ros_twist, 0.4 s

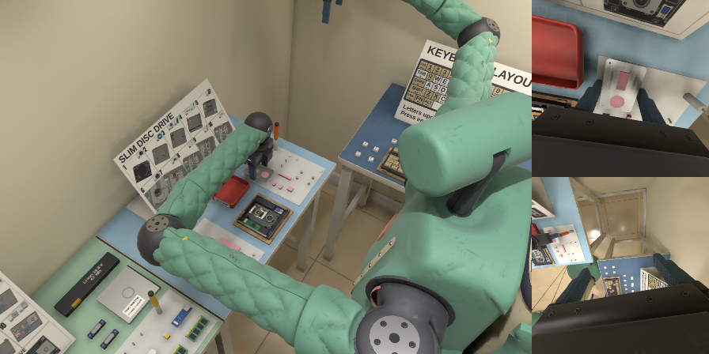R 543 -718 1225, 0 0 -100, 0 -100 0, 110. L 612 -324 821, 0 0 -100, -12 -99 0, 62. Camera 174 535 1978, 27 -57 -78, -90 -44 0

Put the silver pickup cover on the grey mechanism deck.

right_twist: {linear: {x: 0.000, y: 0.000, z: 0.000}, angular: {x: 0.00, y: 0.00, z: 0.00}}
right_gripper: {position: 0.110}
left_twist: {linear: {x: -0.005, y: 0.002, z: 0.008}, angular: {x: 0.00, y: 0.00, z: 0.00}}
left_gripper: {position: 0.058}
